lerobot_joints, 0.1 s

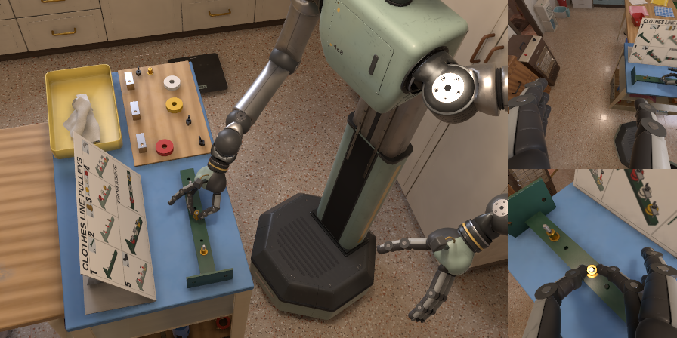R joints -3 12 -25 100 -9 -51 102, 542 -70 57, 60 25 -76, 43 -90 4, 10, tips 0 -15 145, 23 79 145, 0 12 146, -23 85 143. L joints 49 139 -61 138 -18 13 -172, 393 475 467, 72 -15 -68, -27 -96 -7, 126, tips 0 76 145, 23 -74 147, 0 -74 147, -23 -74 147. Torso joints 943. Base. Camera 912 602 1431, -36 -43 -83, -82 56 7
{"right_j1.pos": -2.5, "right_j2.pos": 12.5, "right_j3.pos": -25.5, "right_j4.pos": 99.7, "right_j5.pos": -8.5, "right_j6.pos": -50.6, "right_j7.pos": 102.5, "right_grip.pos": 8, "right_thumb_x.pos": 0.0, "right_thumb_y.pos": -15.2, "right_thumb_z.pos": 144.7, "right_index_x.pos": 23.0, "right_index_y.pos": 78.7, "right_index_z.pos": 145.0, "right_middle_x.pos": 0.0, "right_middle_y.pos": 12.2, "right_middle_z.pos": 146.2, "right_ring_x.pos": -23.0, "right_ring_y.pos": 84.7, "right_ring_z.pos": 142.6, "left_j1.pos": 49.3, "left_j2.pos": 138.5, "left_j3.pos": -60.9, "left_j4.pos": 137.5, "left_j5.pos": -18.3, "left_j6.pos": 13.4, "left_j7.pos": -172.5, "left_grip.pos": 100, "left_thumb_x.pos": 0.0, "left_thumb_y.pos": 75.8, "left_thumb_z.pos": 144.9, "left_index_x.pos": 23.0, "left_index_y.pos": -74.1, "left_index_z.pos": 146.5, "left_middle_x.pos": 0.0, "left_middle_y.pos": -74.1, "left_middle_z.pos": 146.5, "left_ring_x.pos": -23.0, "left_ring_y.pos": -74.1, "left_ring_z.pos": 146.5, "t1.pos": 942.8, "forward.pos": 0.0, "left.pos": 0.0, "turn_left.pos": 0.0}

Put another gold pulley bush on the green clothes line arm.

{"right_j1.pos": -2.3, "right_j2.pos": 12.5, "right_j3.pos": -26.2, "right_j4.pos": 97.5, "right_j5.pos": -7.5, "right_j6.pos": -48.6, "right_j7.pos": 102.1, "right_grip.pos": 0, "right_thumb_x.pos": 0.0, "right_thumb_y.pos": -3.2, "right_thumb_z.pos": 139.7, "right_index_x.pos": 23.0, "right_index_y.pos": 77.7, "right_index_z.pos": 145.0, "right_middle_x.pos": 0.0, "right_middle_y.pos": -5.0, "right_middle_z.pos": 138.8, "right_ring_x.pos": -23.0, "right_ring_y.pos": 85.7, "right_ring_z.pos": 141.6, "left_j1.pos": 49.3, "left_j2.pos": 138.5, "left_j3.pos": -60.9, "left_j4.pos": 137.5, "left_j5.pos": -18.3, "left_j6.pos": 13.4, "left_j7.pos": -172.5, "left_grip.pos": 100, "left_thumb_x.pos": 0.0, "left_thumb_y.pos": 75.8, "left_thumb_z.pos": 144.9, "left_index_x.pos": 23.0, "left_index_y.pos": -74.1, "left_index_z.pos": 146.5, "left_middle_x.pos": 0.0, "left_middle_y.pos": -74.1, "left_middle_z.pos": 146.5, "left_ring_x.pos": -23.0, "left_ring_y.pos": -74.1, "left_ring_z.pos": 146.5, "t1.pos": 943.0, "forward.pos": 0.0, "left.pos": 0.0, "turn_left.pos": 0.0}
